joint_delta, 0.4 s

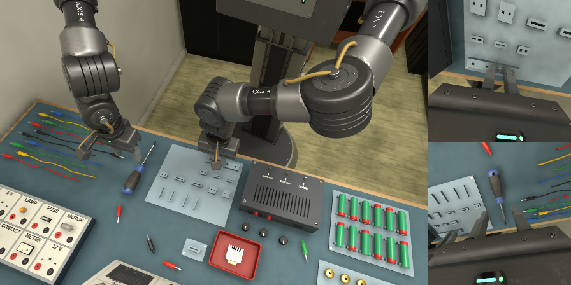R joints 98 13 -125 73 -61 17 -40, 614 -185 119, 0 0 -100, 20 -98 0, 51. L joints 84 0 -115 89 -65 -5 11, 463 22 28, 0 0 -100, 20 -98 0, 19. Torso joints 779. Base. Camera 777 200 719, -45 -28 -85, -50 86 -2

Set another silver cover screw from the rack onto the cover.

L499500500499501499499496 B500500500
